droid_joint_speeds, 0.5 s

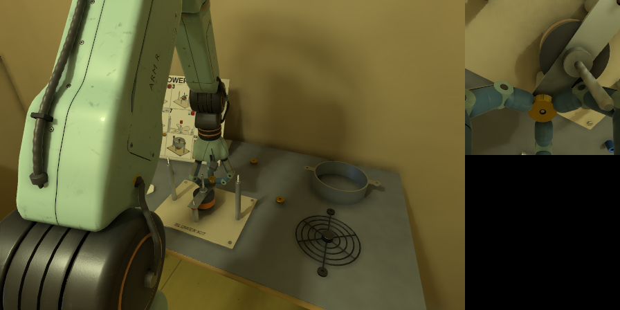R joints -13 27 116 -2 30 -77, 413 100 63, 0 1 -100, -4 100 1, 22, tips 0 -18 130, 15 9 130, -18 12 132. Torso joints 280. Base. Camera -113 -190 526, 78 34 -53, 39 -92 0

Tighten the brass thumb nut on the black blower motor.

[-0.01, 0.00, 0.00, -0.04, -0.01, 0.96, 0.98, 0.000, 0.001, -0.002, 0.000, 0.000, 0.000, -0.005, 0.001, 0.009, 0.000, 0.000, 0.000, 0.000]
